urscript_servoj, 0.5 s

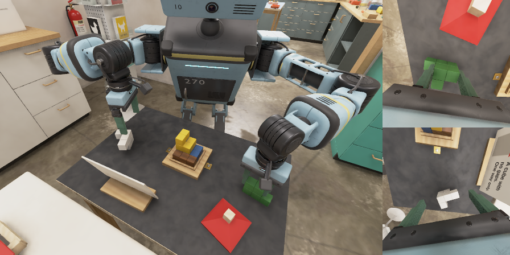R joints 127 55 -76 123 101 -103 -22, 429 -238 146, 0 0 -100, 100 2 0, 105. L joints 126 36 -94 92 -89 87 26, 563 181 49, 1 0 -100, -51 -86 0, 55. Torso joints 306. Base. Camera 864 13 523, -75 -7 -66, -12 99 2
servoj([2.2187, 0.9558, -1.3320, 2.1395, 1.7590, -1.7906, -0.3809]) # right
rq_move(12) # right
servoj([2.1946, 0.6201, -1.6341, 1.6119, -1.5448, 1.5245, 0.4588]) # left
rq_move(128) # left
set_torso([0.306])
set_base([0.000, 0.000, 0.0000])

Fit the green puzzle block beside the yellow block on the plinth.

servoj([2.0919, 1.0972, -1.3599, 2.1810, 1.6350, -1.7160, -0.5910]) # right
servoj([2.1955, 0.6198, -1.6343, 1.6123, -1.5446, 1.5259, 0.4592]) # left
rq_move(155) # left
